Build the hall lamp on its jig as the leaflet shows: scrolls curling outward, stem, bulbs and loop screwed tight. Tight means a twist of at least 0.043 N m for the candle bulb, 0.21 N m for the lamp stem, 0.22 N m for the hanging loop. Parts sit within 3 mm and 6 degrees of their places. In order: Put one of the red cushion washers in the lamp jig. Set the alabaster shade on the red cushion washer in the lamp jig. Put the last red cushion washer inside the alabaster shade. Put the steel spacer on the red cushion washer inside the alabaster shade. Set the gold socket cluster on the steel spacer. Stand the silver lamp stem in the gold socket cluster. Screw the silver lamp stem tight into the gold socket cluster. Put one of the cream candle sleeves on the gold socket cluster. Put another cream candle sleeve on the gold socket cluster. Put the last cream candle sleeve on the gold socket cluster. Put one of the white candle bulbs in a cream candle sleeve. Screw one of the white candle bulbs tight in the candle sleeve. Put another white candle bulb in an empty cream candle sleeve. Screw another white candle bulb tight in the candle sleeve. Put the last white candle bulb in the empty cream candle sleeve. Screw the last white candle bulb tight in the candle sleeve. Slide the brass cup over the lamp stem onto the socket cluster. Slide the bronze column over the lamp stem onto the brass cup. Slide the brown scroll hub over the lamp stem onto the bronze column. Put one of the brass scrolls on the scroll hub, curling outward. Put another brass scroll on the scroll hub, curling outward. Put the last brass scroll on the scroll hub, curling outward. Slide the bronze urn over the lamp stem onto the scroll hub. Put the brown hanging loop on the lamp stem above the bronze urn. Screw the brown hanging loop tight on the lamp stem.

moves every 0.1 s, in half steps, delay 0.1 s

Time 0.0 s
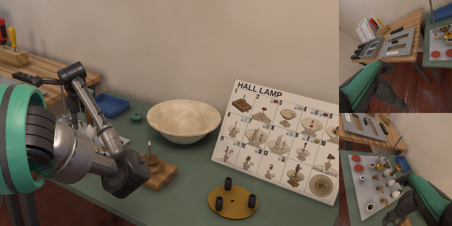C528 R427646513500600500489500599096t515488623i521606624m504606625r487607622l472604602e475636428 L317638509500600500511500401096t515512623i521394624m504394625r487393622l472396602e302640420

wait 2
Li501500500r500511501l500502501
Li502500500m501500500r500542494l502524507
Lm502500500r502564467l506554496
Li502500500r503552448l507562468
Lr502524456l504538454
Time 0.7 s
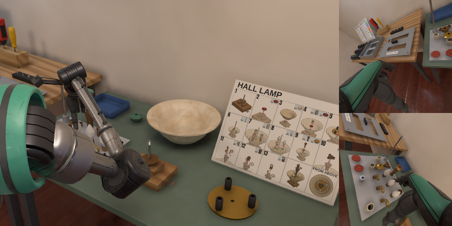C528 R427646513500600500489500599096t515488623i521606624m504606625r487607622l472604602e475636428 L317638509500600500511500401096t515512623i523395624m505394625r488436614l474422609e302640420

Ll502512463
Lr500500495l500500484
Lr500499495l501500494
Lr500500498l501500498 B501500497
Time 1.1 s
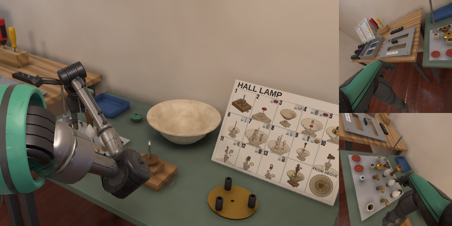C528 R427646513500600500489500599096t515488623i521606624m504606625r487607622l472604602e475636428 L317638509500600500511500401096t515512623i524395624m506394625r490460570l479461562e302640420

Lr500500498 B505501489
Lr500500499 B509502479
B514503468
R500502503 L500502503 B519504458
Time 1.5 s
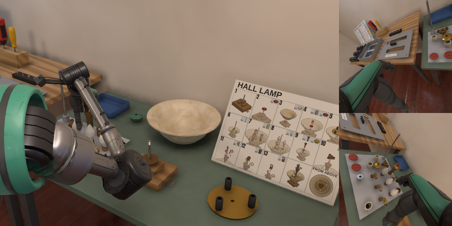C528 R431645513500600500492500600096t515488623i521606624m504606625r487607622l472604602e476636427 L321638513500600500508500400096t515512623i524395624m506394625r490460568l479461560e303640424

Lr500500499 B523505449
B526506441
B529506434
B531506428
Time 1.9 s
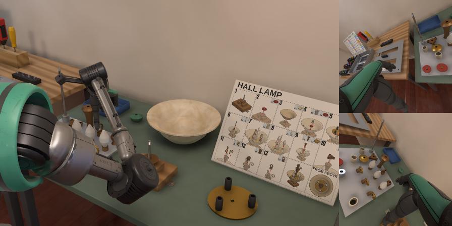C528 R449646514500600500507500600096t515488623i521606624m504606625r487607622l472604602e481636422 L340638530500600500493500400096t515512623i524395624m506394625r490460567l479461560e309640445

B533506423
B535506420
B536506419
B536507419
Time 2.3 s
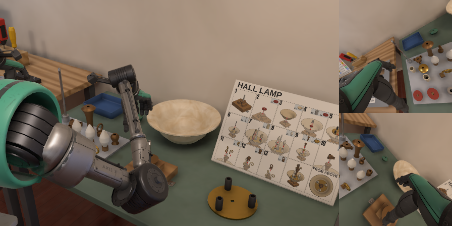C528 R476646509500600500529500596096t515488623i521606624m504606625r487607622l472604602e487636413 L373638550500600500471500404096t515512623i524395624m506394625r490460567l479461560e324640474

B535507421
B533506425
B531506430
B528506435
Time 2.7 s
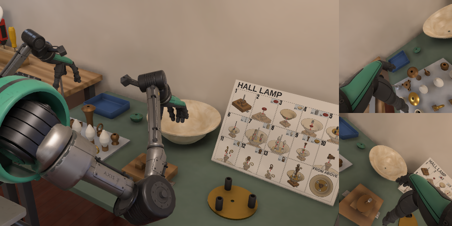C528 R502646499500600500550500586096t515488623i521606624m504606625r487607622l472604602e490636402 L412638562500600500449500414096t515512623i524395624m506394625r490460567l479461560e346640500

B525505442
B522504451
B517504461
B512503471
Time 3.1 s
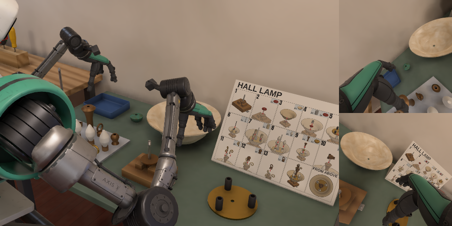C528 R520646487500600500565500576096t515488623i521606624m504606625r487607622l472604602e491636394 L442638565500600500435500424096t515512623i524395624m506394625r490460567l479461560e366640515

B508502482
B504501492
hold
hold
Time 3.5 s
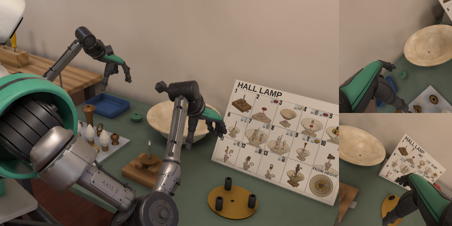C528 R525646483500600500569500572096t515488623i521606624m504606625r487607622l472604602e491636391 L453638565500600500431500428096t515512623i524395624m506394625r490460567l479461560e374640520

hold
hold
hold
R502494490502488496500 L487508493500502500500t500495501i500509501m500506500
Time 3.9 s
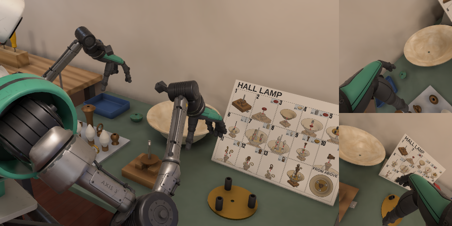C528 R525646482500600500569500572096t515488623i521606624m504606625r487607622l472604602e491636391 L452638565500600500431500428096t515512623i524395624m506394625r490460567l479461560e374640520

R504486479502476490500 L467516485500504500500t500489501i500514501m500511500
R505480468506460485500 L448528478500512500500t500489501i500514500m500512500
R508474462509444480500 L433536475500522500500t500487500i500511500m500512500
R512472454515432477500 L418546469500528500500t500488500i500505500m500512500
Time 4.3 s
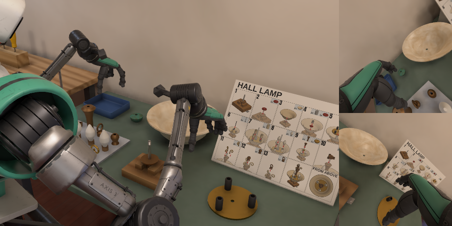C528 R526643479506600503556494583096t515488623i521606624m504606625r487607622l472604602e491635384 L446641562500600500428500431082t515503624i524408625m506404625r490460567l479461560e367644517

R514470450521428478500 L407552465500530500500t500494500i500505500m500505500
R517468448525426480500e480486431 L403554460498530501500t500495500m500505500
R520466445526426484500e481498461 L404552457498528501500t500491500i500505500m500503500r500500499l500499499
R521468447528426487500e491504489 L405550459498528501500t500498500i500501500m500502500
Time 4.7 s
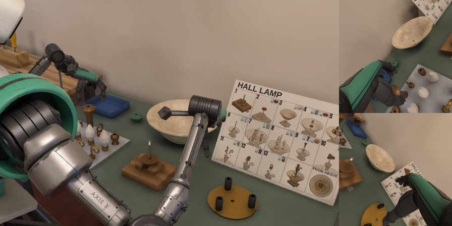C528 R529637469517596523505476597096t515488623i521606624m504606625r487607622l472604602e489630367 L427652555500600501415501448064t515493624i524415625m506413625r490460567l479461560e345650508

R521468450531426490500e503506513 L406548463498528501500
R518470452530430496500 L406550463498528501500
R517472458527438501500 L404552464498528501500i500499500e428488417
R514478466518454503500 L407558465498528501500e439484415
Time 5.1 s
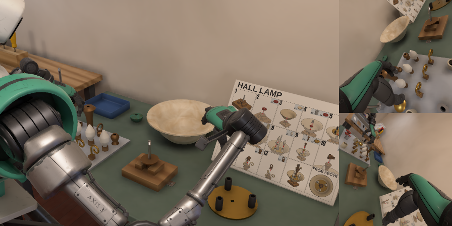C528 R533630459505587549454458578096t515488623i521606624m504606625r487607622l472604602e489631368 L407663546500600501406500467059t515490624i524416625m506415625r490460566l479461559e325650493

R510484477511468504500 L411560464498528501500e447480419
R504492486505484503500 L419556463498524501500
L430548467498520501500
R500500500 L448536478500516500500
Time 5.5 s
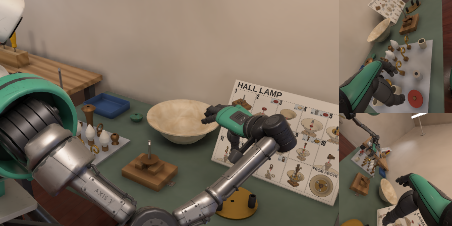C528 R535626454490581557438450560096t515488623i521606624m504606625r487607622l472604602e493629373 L388675538500600500401500486060t515491624i524416625m506415625r490460566l479461559e313646475

L469524487500510500500
L485512494
hold
hold
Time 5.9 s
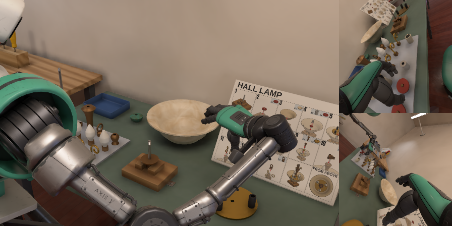C528 R535626454490581557438450560096t515488623i521606624m504606625r487607622l472604602e493628373 L380680535501600500400501494060t515491624i524416625m506415625r490460566l479461559e309643468

hold
L497514497498500501500
L496528495
L497532497
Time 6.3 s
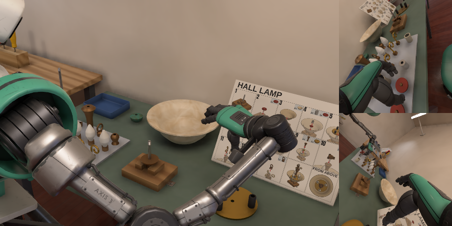C528 R535626454490581557438450560096t515488623i521606624m504606625r487607622l472604602e493628373 L380682535500600500400500494060t515491624i524416625m506415625r490460566l479461559e309643468

L500530500
L500518500
hold
L500500500
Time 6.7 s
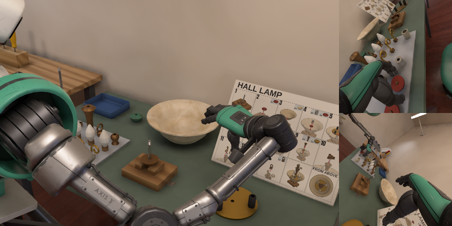C528 R535626454490581557438450560096t515488623i521606624m504606625r487607622l472604602e493628373 L380687535500600499400500494060t515491624i524416625m506415625r490460566l479461559e310643467

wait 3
Lt500495500i500505500m500505500
L500498500
Lt500495500i500505500m500505500
Lt500496500i500505500m500505500
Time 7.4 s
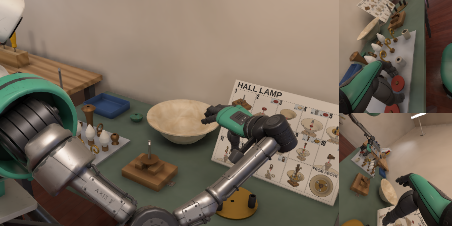C528 R535626454490581557438450560096t515488623i521606624m504606625r487607622l472604602e493628373 L380687535500600500400500494052t515487624i524420625m506420625r490460566l479461559e310643467

Lt500496500i500505500m500505500
Lt500496500i500505500m500505500
Lt500496500i500505500m500505500
Lt500496500i500505500m500505500
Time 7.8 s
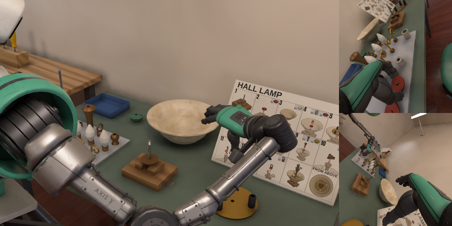C528 R535626454490581557438450560096t515488623i521606624m504606625r487607622l472604602e493628373 L380687535500600500400500494042t515483624i524426625m506426625r490460566l479461559e310643467

Lt500501500i500499500m501502500
L498498501t500495499i499502499m500502499
Lt500489498i499505499m500504498r500500497l500500498
Lt501485498i499508499m500507498
L500488500r500500497l501500497
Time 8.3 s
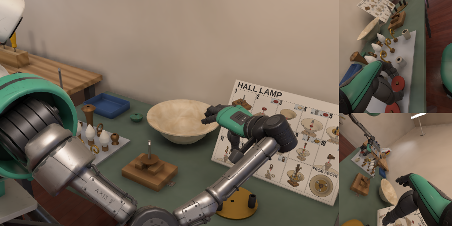C528 R535626454490581557438450560096t515488623i521606624m504606625r487607622l472604602e493628373 L380687535500600500400500494040t515481624i524426625m506427625r490460564l479460558e310643467

L502470499t501486498i499509499m500508498r500500497
L516452500l501499498
L539440507m500507498r500500497l500500498
L564440510l500500498
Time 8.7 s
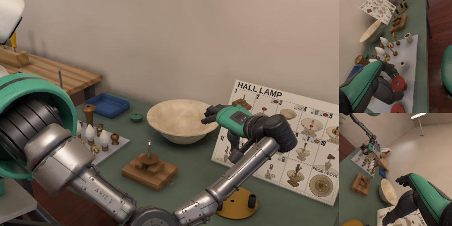C528 R535626454490581557438450560096t515488623i521606624m504606625r487607622l472604602e493628373 L382680535500600500400500494039t516481624i524427626m506428625r490460561l479460555e309643469

L585446506r500499497l500500498e532520572
L596452497e542522574
L601456488r500499498l500499498e549520573
L606458481e558518571
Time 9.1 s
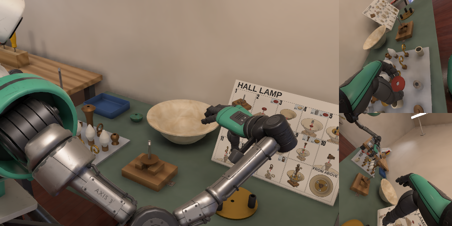C528 R535626454490582557438450560096t515488623i521606624m504606625r487607622l472604602e493629373 L400669535499600499400499494039t516481625i524427626m506428625r490459558l479460553e315647484

L610460477t500485497r500499498e571516569
L613462471e583516561
L613462465e594516552
L609460460r499498499l500499499e601512545
